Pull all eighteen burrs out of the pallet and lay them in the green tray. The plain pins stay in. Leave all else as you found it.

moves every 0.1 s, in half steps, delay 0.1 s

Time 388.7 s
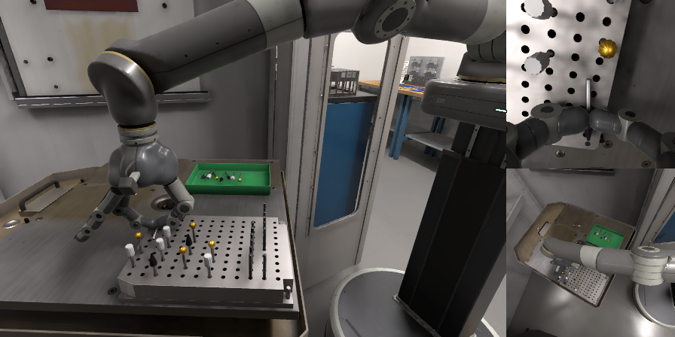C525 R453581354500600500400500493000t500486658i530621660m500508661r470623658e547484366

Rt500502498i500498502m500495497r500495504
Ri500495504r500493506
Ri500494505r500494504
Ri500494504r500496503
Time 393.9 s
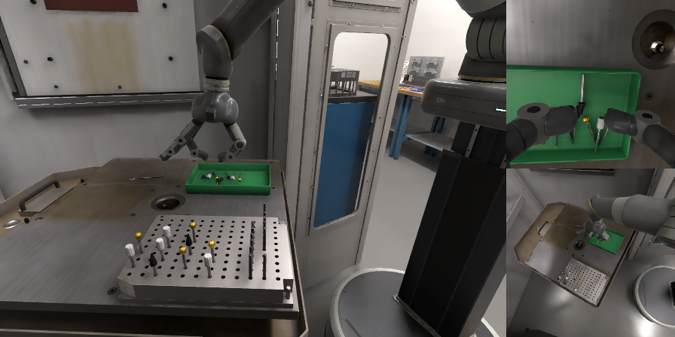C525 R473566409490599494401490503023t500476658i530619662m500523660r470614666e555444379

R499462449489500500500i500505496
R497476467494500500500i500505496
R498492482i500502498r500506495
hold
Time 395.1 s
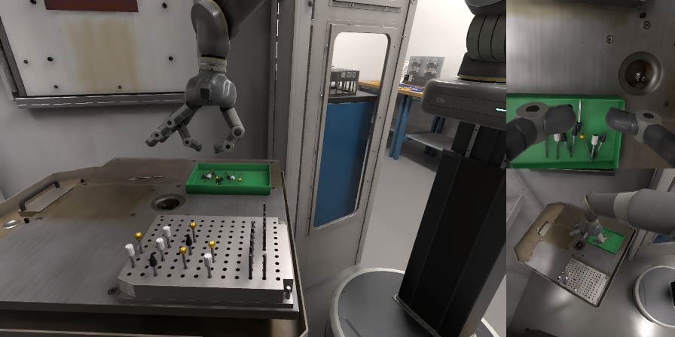C525 R473557398490599486401490503031t500472662i530624657m500527665r470623659e559439377

Rt500447506m500550505
Rt500467499r500501499
Rt500481496m500514498
Rm500505499
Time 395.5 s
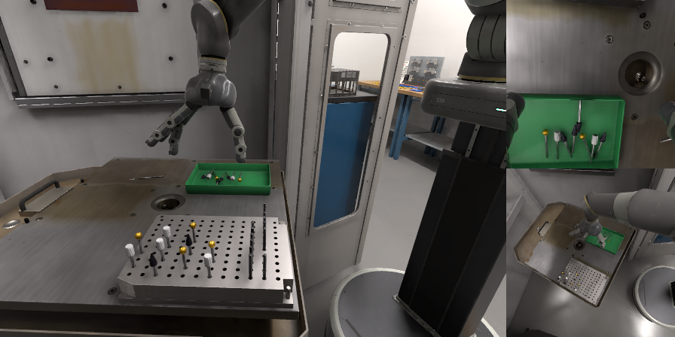C525 R473557398490599486401490503147t500415678i530624657m500586679r470624657e559439377

hold
R501500498499500502500t500507499m500491499
R500498494497500501500t500511500m500488500
R501498485t500511499m500489499
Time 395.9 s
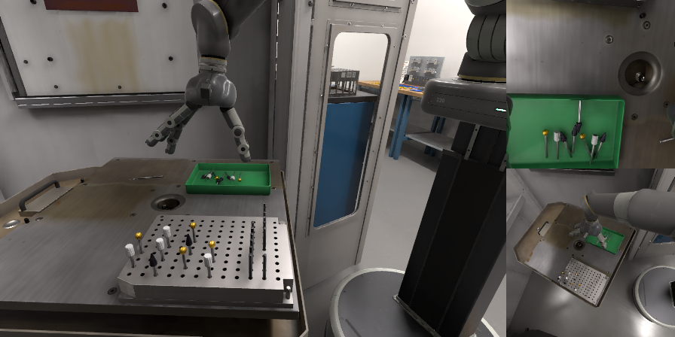C525 R473557398489598486401490503152t500410677i530624657m500588679r470625657e560438377

R501498479496500499500t500509499m500489499
R502498471494498500500t500508500m500489500
R501498467491498501500t500507500m500488500
R502500465492500499500t500507500m500487500
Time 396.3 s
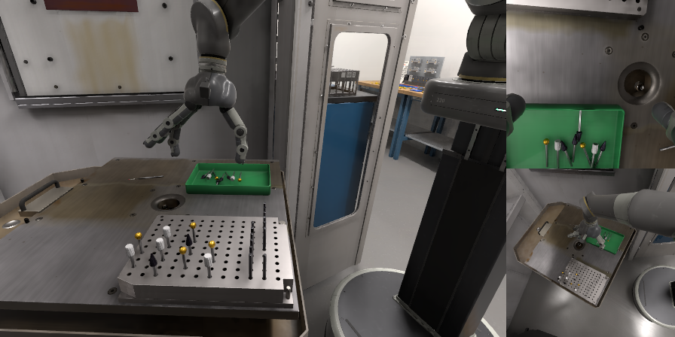C525 R473556393490598483401490503126t500423676i530624657m500572678r470625657e560438376

R501500462492500499500t500507499m500488500
R500500460490500499500t500507499m500488500
R501500462489500500500t500508499m500488500
R501502462491498501500t500508500m500488500
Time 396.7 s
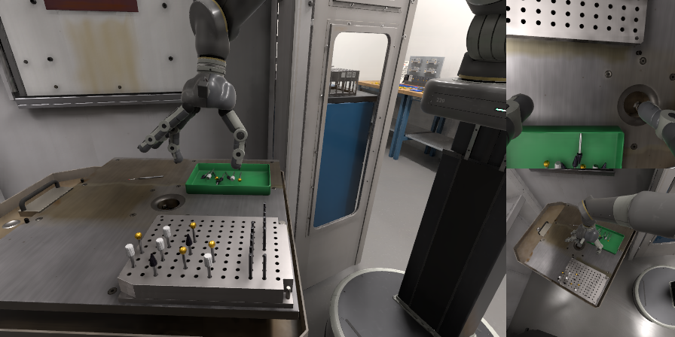C525 R473556384490597477400491503104t500431676i530624657m500558678r470625657e560437376

R500502460492498499500t500509500m500488500
R500502458492500499500t500510500m500488500
R502504460491500501500t500510500m500488500
R502506460489498500500t500510500m500488500
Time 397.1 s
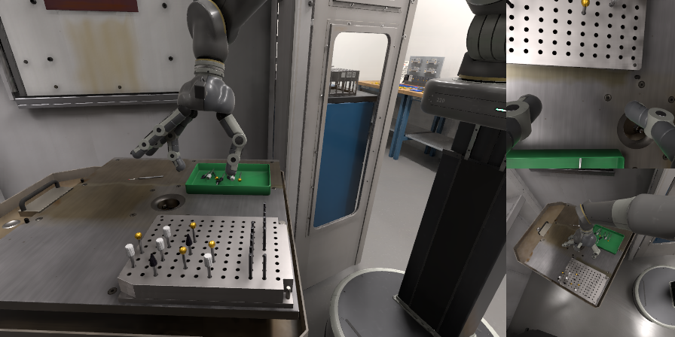C525 R473557375490595470400491503081t500440676i530624657m500544678r470625657e560438376

R501506462490498499500t500510500m500488500e496508494
R501508462492500499500t500512500m500488500
R502508460491500501500t500512500m500489500
R501508462489498500500t500512500m500495500
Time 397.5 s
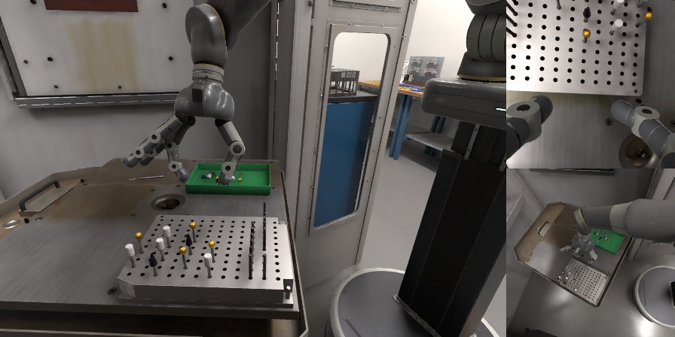C525 R474558367491593464400492503055t500451676i530624657m500530678r470625657e560439374

R500510466491498501500t500512500m500496500
R498512463492500499500t500512500
R501512462492500499500t500512500
R500514464491500501500t500505500
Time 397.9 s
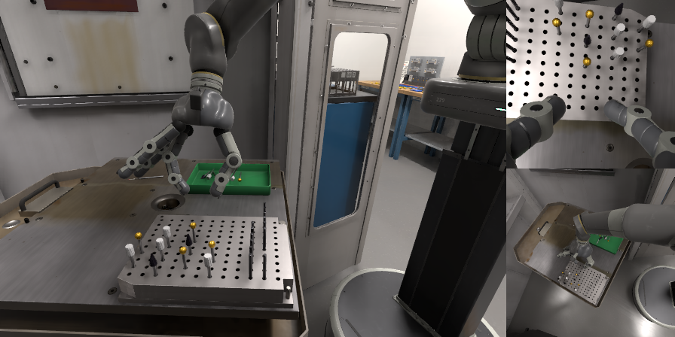C525 R474560358491590458400492503036t500464676i530624657m500523678r470625657e559440374

R501514468491500501500t500502499i500497502m500494498r500497502
R499512472492500499500t500503500i500500499m500499500r500501500
R501510475494498500500t500502500i500501500m500498500r500501500
R500508483496498501500t500505499i500497503m500496499r500497503
